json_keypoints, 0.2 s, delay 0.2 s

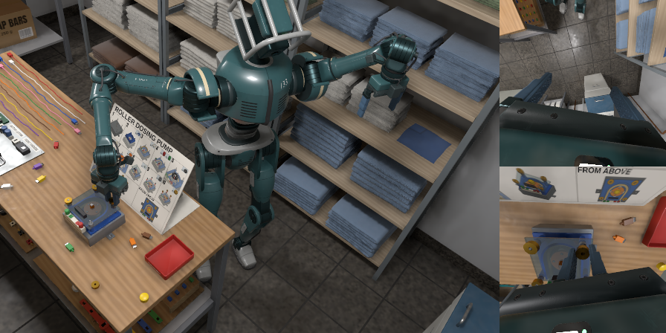R 173 -559 987, 1 0 -100, 77 64 1, 24. L 397 232 1390, 0 0 -100, 0 100 0, 110. Base. Camera 1167 -654 2206, -59 36 -72, 40 91 12
{"right": {"points": [171.9, -558.9, 1107.4, 156.3, -573.2, 987.3, 189.9, -545.1, 987.6]}, "left": {"points": [397.5, 232.4, 1510.0, 397.2, 297.3, 1389.9, 397.4, 167.3, 1390.0]}, "base": [0.0, 0.0, 0.000]}

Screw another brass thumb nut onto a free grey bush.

{"right": {"points": [172.0, -558.8, 1097.4, 160.5, -569.7, 977.3, 186.0, -548.4, 977.5]}, "base": [-0.1, 0.0, 0.000]}
